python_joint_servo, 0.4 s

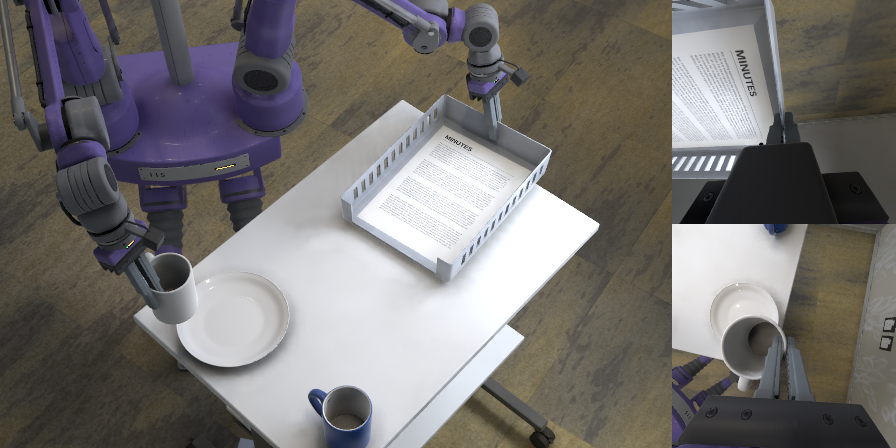R joints -8 11 83 11 66 138, 510 -53 975, 21 23 -95, 73 -68 0, 7. L joints 75 10 126 22 74 146, 116 615 821, 24 17 -96, -68 74 -4, 3. Torso joints 208. Camera 1371 132 2225, -61 7 -79, 15 99 -2
right.servo_j([-0.144, 0.186, 1.455, 0.192, 1.154, 2.401])
right.gripper.move(0.007)
left.servo_j([1.313, 0.167, 2.207, 0.376, 1.300, 2.541])
left.gripper.move(0.003)
torso.move(0.208)

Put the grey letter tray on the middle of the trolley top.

right.servo_j([-0.066, 0.215, 1.410, 0.219, 1.164, 2.349])
right.gripper.move(0.000)
left.servo_j([1.331, 0.132, 2.136, 0.393, 1.318, 2.526])
left.gripper.move(0.000)
